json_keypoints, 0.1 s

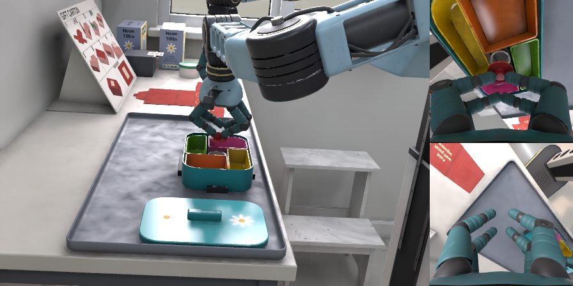R 379 -274 125, 0 0 -100, -70 71 0, 19, tips 18 -16 130, 19 19 131, -19 15 131, -19 -16 131. L 379 -50 72, -6 -17 -98, 94 -34 0, 10, tips 19 12 109, 19 -15 108, -19 -7 108, -19 6 108. Base. Camera 447 908 422, -6 -93 -36, -100 4 6
{"right": {"points": [378.8, -274.1, 245.0, 392.8, -287.6, 125.0, 365.2, -259.9, 125.0], "thumb": [18.5, -16.2, 129.8], "index": [18.6, 19.1, 131.0], "middle": [-18.6, 15.3, 131.1], "ring": [-18.6, -15.6, 130.9]}, "left": {"points": [385.8, -29.6, 190.1, 392.7, -54.7, 72.0, 364.4, -44.4, 72.0], "thumb": [18.6, 11.5, 108.5], "index": [18.6, -14.8, 108.3], "middle": [-18.6, -6.8, 108.2], "ring": [-18.6, 6.5, 108.0]}, "base": [0.0, 0.0, 0.000]}

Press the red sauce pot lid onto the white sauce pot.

{"right": {"points": [378.8, -274.0, 244.9, 392.7, -287.6, 124.9, 365.3, -260.0, 125.0], "index": [18.6, 19.4, 131.0], "middle": [-18.6, 15.2, 131.1], "ring": [-18.6, -15.5, 131.0]}, "left": {"points": [386.9, -28.6, 180.4, 392.4, -53.2, 62.3, 367.0, -43.9, 62.3], "thumb": [18.6, 10.5, 107.7], "index": [18.6, -13.2, 107.1], "middle": [-18.6, -5.4, 107.1], "ring": [-18.6, 5.2, 107.0]}, "base": [0.1, 0.1, 0.000]}
